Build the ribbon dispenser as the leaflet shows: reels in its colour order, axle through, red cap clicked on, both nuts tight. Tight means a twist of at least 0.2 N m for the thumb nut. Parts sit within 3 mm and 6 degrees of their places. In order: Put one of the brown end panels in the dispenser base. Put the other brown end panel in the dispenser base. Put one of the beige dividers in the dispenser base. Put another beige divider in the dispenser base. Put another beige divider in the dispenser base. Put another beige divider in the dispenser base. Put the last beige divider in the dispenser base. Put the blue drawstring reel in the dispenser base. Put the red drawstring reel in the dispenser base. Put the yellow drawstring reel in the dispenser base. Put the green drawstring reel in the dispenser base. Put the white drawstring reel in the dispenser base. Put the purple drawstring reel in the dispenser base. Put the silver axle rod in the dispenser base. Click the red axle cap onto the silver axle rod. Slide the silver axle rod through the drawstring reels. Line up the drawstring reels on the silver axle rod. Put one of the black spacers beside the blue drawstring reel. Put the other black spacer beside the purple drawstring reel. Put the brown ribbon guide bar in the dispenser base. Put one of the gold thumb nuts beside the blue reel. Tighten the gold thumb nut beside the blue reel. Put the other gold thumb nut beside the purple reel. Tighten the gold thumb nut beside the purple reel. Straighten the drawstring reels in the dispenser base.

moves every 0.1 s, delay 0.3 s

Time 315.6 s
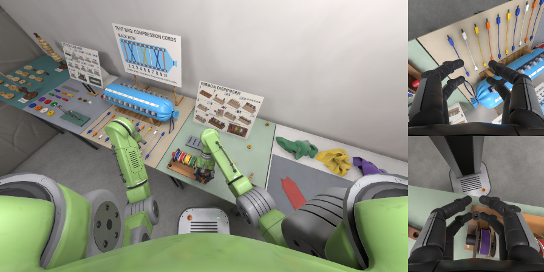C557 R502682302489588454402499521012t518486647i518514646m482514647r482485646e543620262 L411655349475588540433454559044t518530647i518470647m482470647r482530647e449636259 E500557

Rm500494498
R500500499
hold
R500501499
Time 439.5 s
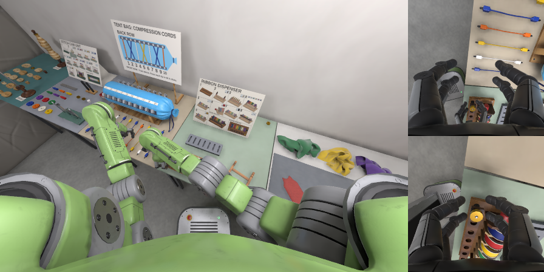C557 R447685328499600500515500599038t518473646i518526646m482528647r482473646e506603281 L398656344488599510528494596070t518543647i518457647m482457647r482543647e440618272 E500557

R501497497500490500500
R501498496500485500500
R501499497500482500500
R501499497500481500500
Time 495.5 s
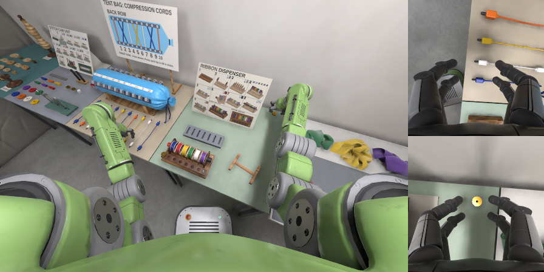C557 R620659403515588544595500468045t518469647i518531646m482531647r482469647e578602306 L397657343487599510528494596070t518543647i518457647m482457647r482543647e439619272 E500557

R503508506501510499500
R502508505500507499500
R501509504500504500500
R500509503
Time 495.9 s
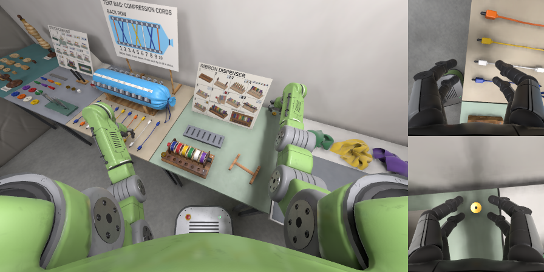C557 R622663407522588541588501452044t518470647i518530646m482530647r482469647e578599310 L397657343487599510528494596070t518543647i518457647m482457647r482543647e439619272 E500557

R500507501
R500504500
hold
R500499498
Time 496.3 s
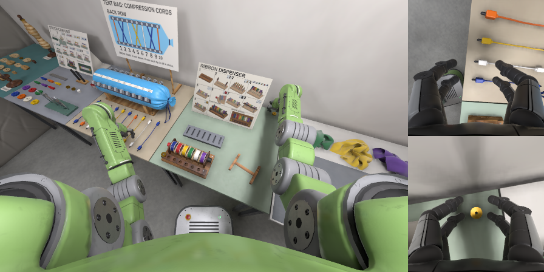C557 R623666409524589539585500447044t518470647i518530646m482530647r482469647e579597313 L397657343487599510528494596070t518543647i518457647m482457647r482543647e439619272 E500557

hold
hold
hold
hold
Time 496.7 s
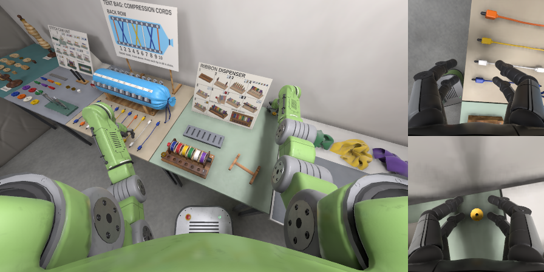C557 R623668409524589540585500447044t518470647i518530646m482530647r482469647e579596314 L397657343487599510528494596070t518543647i518457647m482457647r482543647e439619272 E500557

hold
hold
R500500498
R500502498
R500503498
R500502498
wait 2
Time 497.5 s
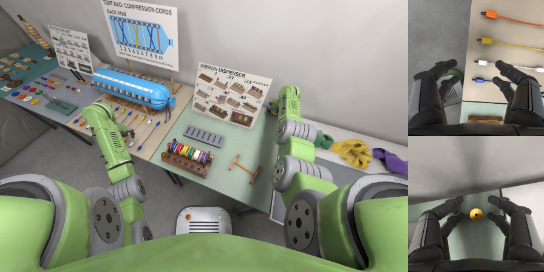C557 R623669409524589540585500447044t518470647i518530646m482530647r482469647e579596314 L397657343487599510528494596070t518543647i518457647m482457647r482543647e439619272 E500557

R499500499t500505500i500496500m500495500r500505500
hold
Rt500505500i500496500
Rt500505500i500496500m500495500r500505500
Rt500505500i500496500m500495500r500505500
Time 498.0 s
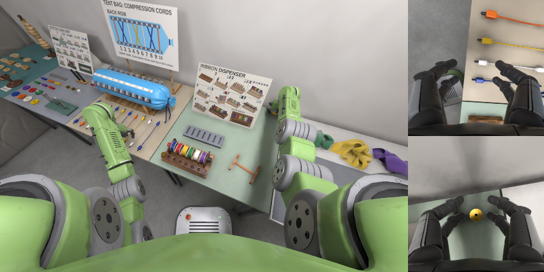C557 R623669409524588540585500447038t518473647i518527646m482527646r482472646e579596314 L397657343487599510528494596070t518543647i518457647m482457647r482543647e439619272 E500557

R500500498t500505500i500496500r500505500
Rt500505500i500496500m500495500r500505500
Rt500505500i500496500m500495500r500505500
Rt500505500i500496500r500505500
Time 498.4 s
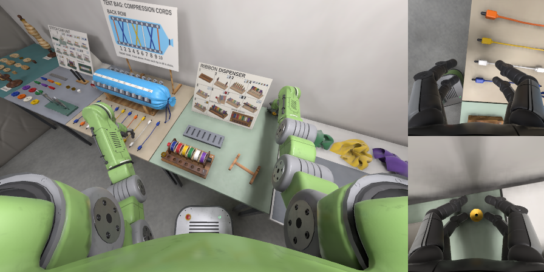C557 R623669409524589540585500447028t518479647i518523646m482523646r482477646e579596314 L397657343487599510528494596070t518543647i518457647m482457647r482543647e439619272 E500557

Rt500505500i500496500m500495500r500505500
Rt500505500i500496500m500501500r500500499
Rt500505500i500496501m500501500r500499500
Rt500505500i500496501
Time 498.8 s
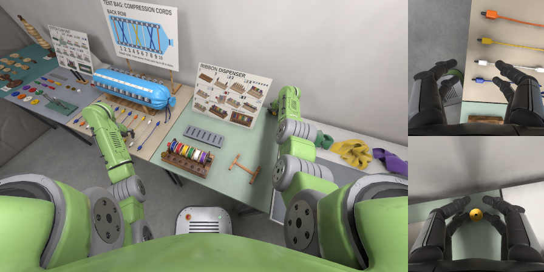C557 R623669409524589540585500447017t518485647i518519646m482520647r482480647e579596314 L397657343487599510528494596070t518543647i518457647m482457647r482543647e439619272 E500557

Rt500505500i500495500
Rt500505500i500494500
Rt500504500i500494500
Rt500503500i500494500
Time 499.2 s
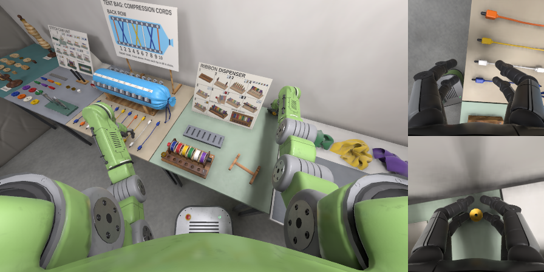C557 R623669409524589540585500447006t518492647i518514647m482520646r482479647e579596314 L397657343487599510528494596070t518543647i518457647m482457647r482543647e439619272 E500557

Ri500494500
Rt500503499i500496498m500496499r500504499
Rt500508496i500489494m500489496r500511496
Rt500513493i500482490m500481493r500519493
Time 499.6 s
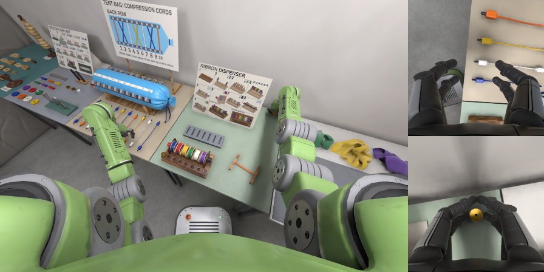C557 R623669409524589540585500447000t518495647i518509647m482520646r482479647e579596314 L397657343487599510528494596070t518543647i518457647m482457647r482543647e439619272 E500557

Rt500515491i500478487m500477490r500523490
Rm500478491r500522491
Rt500514492
hold
R499498498
R499496498
R499492497
R498489494
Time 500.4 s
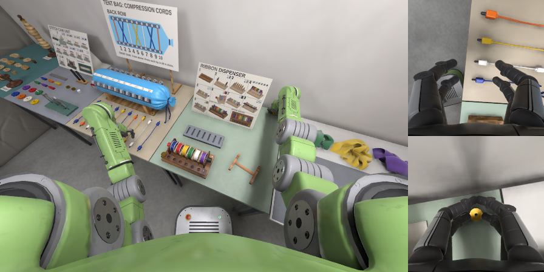C557 R623669409524589540585500447000t518497646i518507646m482518645r482482646e579597314 L397657343487599510528494596070t518543647i518457647m482457647r482543647e439619272 E500557

R496489489
R493489482
R491489477
R491490475
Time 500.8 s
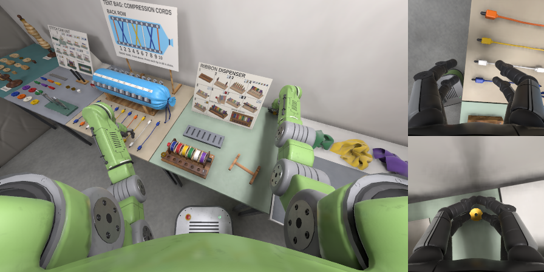C557 R622666407524588540585500447000t518497646i518507646m482518645r482482646e578599311 L397657343487599510528494596070t518543647i518457647m482457647r482543647e439619272 E500557

R492492478
R493495484
R496497491
R498498496
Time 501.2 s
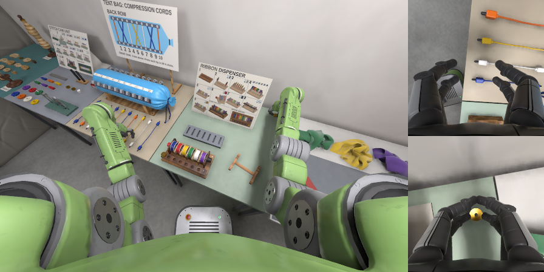C557 R619662398524588540585500447000t518497646i518507646m482518645r482482646e574606301 L397657343487599510528494596070t518543647i518457647m482457647r482543647e439619272 E500557

hold
hold
hold
R500498499
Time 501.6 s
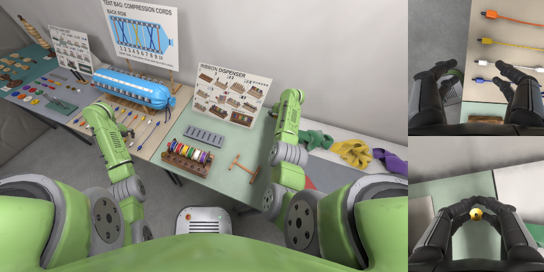C557 R617661395524588540585500447000t518497646i518507646m482518645r482482646e573607298 L397657343487599510528494596070t518543647i518457647m482457647r482543647e439619272 E500557

R500494499e500496501 L500495499e500496501
R500488499e500489501 L500488499e500488501
R500481499e500482501 L500481499e500482501
R500475499e500478501 L500476498e499478502
R500473499e500477501 L500474498e499477502
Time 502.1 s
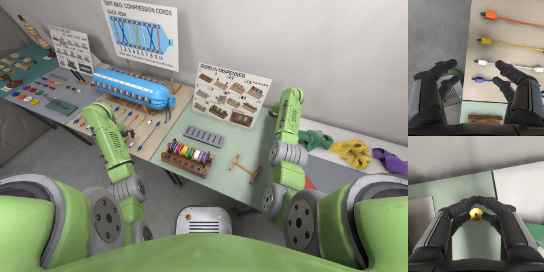C557 R617661395524589540585500447000t518497646i518507646m482518645r482482646e573607298 L397656343487599510529494596070t518543647i518457647m482457647r482543647e439619272 E500557

R500474499e500477501 L500475499e499477502
R500478499e500478501 L499478499e499478502
R500478499e500478501 L499479499e499478501
R500478499e500478501 L500478499e500478501
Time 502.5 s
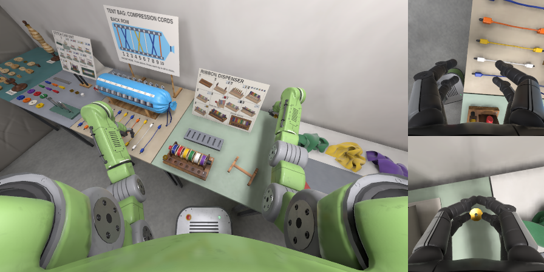C557 R617659395524588540585500447000t518497646i518507646m482518645r482482646e573608299 L397655343487599510528494596070t518543647i518457647m482457647r482543647e439620272 E500557

R499478499e500478501 L500479499e500479501
R499478498e500478501 L500479499e500479501
R500479498e500478501 L500479499e500479501
R500483499e500480501 L500483499e500481501
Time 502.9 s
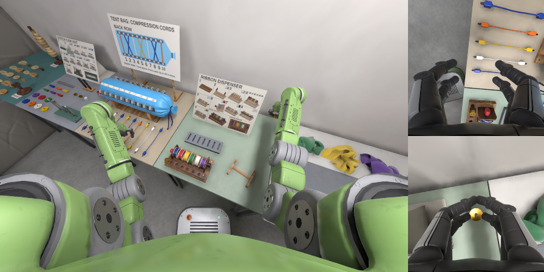C557 R618659395524588540585500447000t518497646i518507646m482518645r482482646e573608299 L397655343487599510528494596070t518543647i518457647m482457647r482543647e439620272 E500557

R500491499e500487501 L500491499e500489501
hold
hold
hold
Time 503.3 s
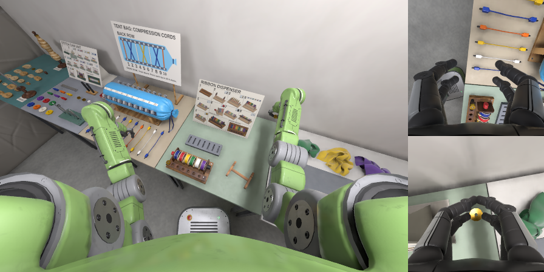C557 R617661395524588540585500447000t518497646i518507646m482517645r482482646e573608299 L397656343487599510528494596070t518543647i518457647m482457647r482543647e439620272 E500557

hold
R499499498
R497499494499496500500
R494500489498492500500
R492502484498488501500
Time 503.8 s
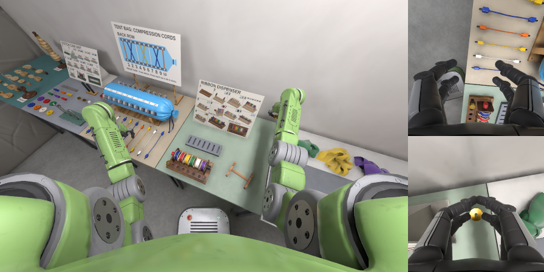C557 R617661395524588540585500447000t518497646i518507646m482517645r482482646e573607298 L397656343487599510528494596070t518543647i518457647m482457647r482543647e439619272 E500557

R490503481497484501500
R489503480496483501500
R489503480496483502500
R489503480496482502500
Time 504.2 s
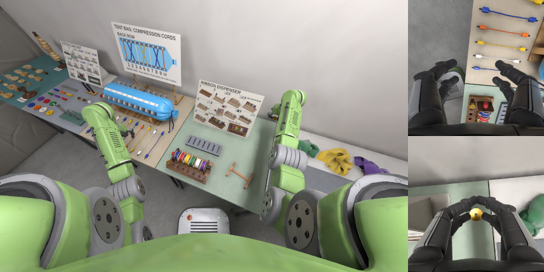C557 R614662390518590540592500460000t518497646i518507646m482517645r482482646e572610293 L397656343487599510528494596070t518543647i518457647m482457647r482543647e439619272 E500557

R488503480496482501500
R486503481496482501500
R485503483496482500500
R484502483496482500500
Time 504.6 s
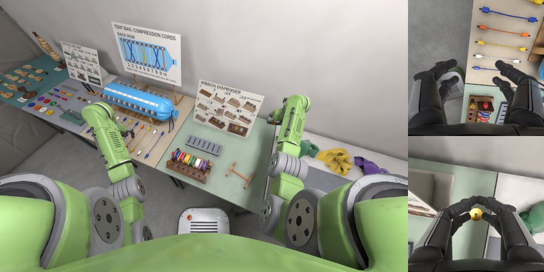C557 R609663382506592539599499485000t518497646i518507646m482517645r482482646e572612288 L397656344487599510528494596070t518543647i518457647m482457647r482543647e439619272 E500557

R483501484497483500500
R483501483497482500500
R483501483496482499500
R483501484496482499500
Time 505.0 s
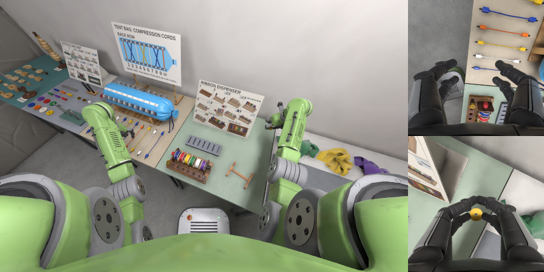C557 R602665375497594534599499511000t518497646i518507646m482517645r482482646e570614284 L397656344487599510528494596070t518543647i518457647m482457647r482543647e439619272 E500557

R483501484496482499500
R483502484496482500500
R483502484497483500500
R483501484497483499500
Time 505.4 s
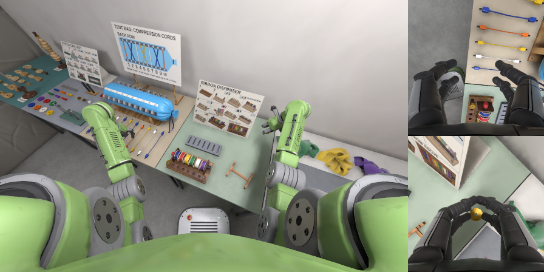C557 R596665369491595529594498534000t518497646i518507646m482517645r482482646e568614282 L397656344487599510528494596070t518543647i518457647m482457647r482543647e439619272 E500557

R482501484497482499500
R481501484498482500500
R480501484499483500500
R480500485499482500500
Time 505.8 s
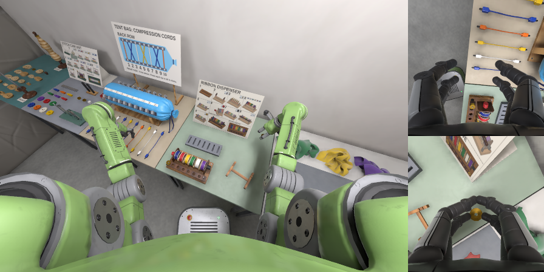C557 R587666361486597520580499560000t518497646i518507646m482517645r482482646e565615278 L397656344487599510528494596070t518543647i518457647m482457647r482543647e439619272 E500557

R479500486499482500500
R479500485499482500500e493505494 Le500499501
R480500485499482499500
R481501485499482499500
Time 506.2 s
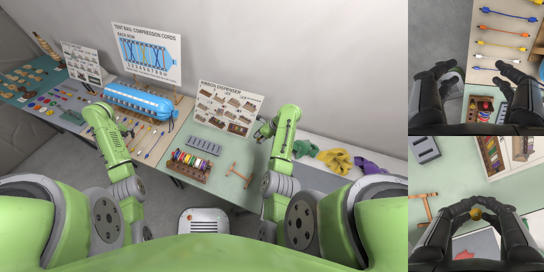C557 R580667356482597515564499577000t518497646i518507646m482517645r482482646e563616275 L397656344487599510528494596070t518543647i518457647m482457647r482543647e439619272 E500557

R480502484499482500500
R480501484499482500500
R480500484499482500500
R479500485500482500500
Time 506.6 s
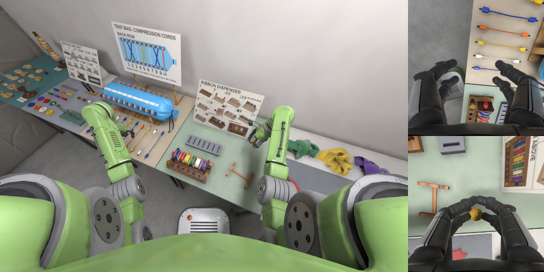C557 R571667350480598509541499591000t518497646i518507646m482517645r482482645e559617271 L397656344487599510528494596070t518543647i518457647m482457647r482543647e439619272 E500557

R479500485500482500500
R480500484499482501500
R480500483499483501500
R480500483499483501500
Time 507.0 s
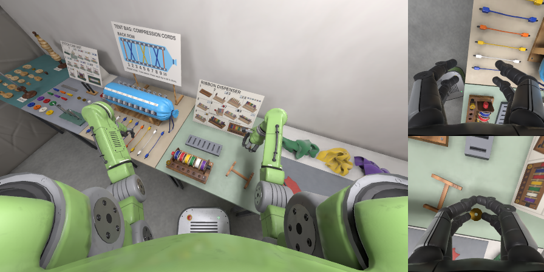C557 R560668342479598503511499599000t518497646i518507646m482517645r482482645e556618266 L397656344487599510528494596070t518543647i518457647m482457647r482543647e439619272 E500557

R480500483499482501500
R480500484500482501500
R479500483500482501500
R479501482499482501500
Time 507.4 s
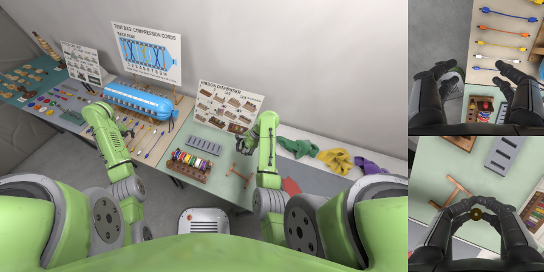C557 R551668335479598496485501599000t518497646i518507646m482517645r482482645e553618262 L397656344487599510528494596070t518543647i518457647m482457647r482543647e439619273 E500557

R480500483499482501500
R480501483499482502500
R480501483499482502500
R480501483499482501500
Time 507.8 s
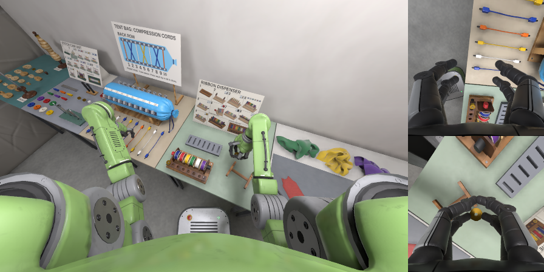C557 R542668328480597490459500591000t518497646i518507646m482517645r482482645e552618258 L397656344487599510528494596070t518543647i518457647m482457647r482543647e439619273 E500557

R480501482499482501500
R480501482498483502500
R480501481498483502500
R481502481498482502500
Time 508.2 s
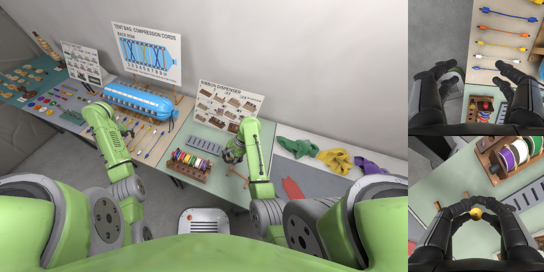C557 R533669321482597484436500576000t518497646i518507646m482517645r482482645e551618254 L397656344487599510528494596070t518543647i518457647m482457647r482543647e439619273 E500557

R482503482498482501500
R480503482498482501500
R479503481498483502500
R480503481498483502500
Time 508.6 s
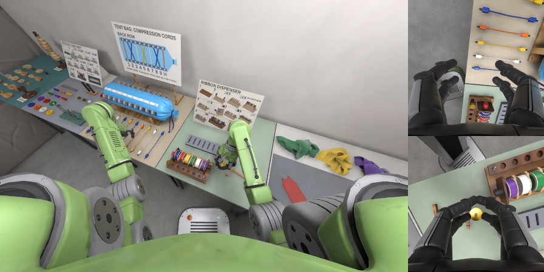C557 R525670313485596477418501557000t518497646i518507646m482517645r482482645e550617252 L397656344487599510528494596070t518543647i518457647m482457647r482543647e439619273 E500557

R480503483497483502500
R478505487496483502500
R477506491495483501500
R477508495494484501500
